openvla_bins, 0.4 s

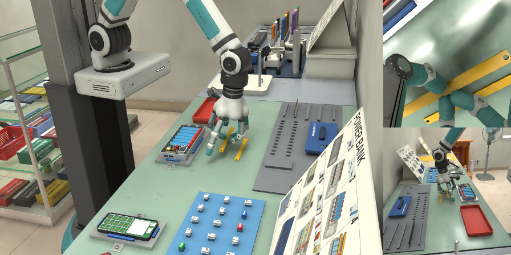R 111 38 1173, -5 88 47, 95 19 -26, 8, tips 0 -14 133, 99 -32 140, 7 9 132, -6 8 133, -98 -32 140. Base. Camera 1343, -7 -90 -44

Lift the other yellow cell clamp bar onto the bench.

130 145 136 129 127 130 7 128 127 128 130 127 127 128 128 128 128 128 128 127 128 127 128 128 128
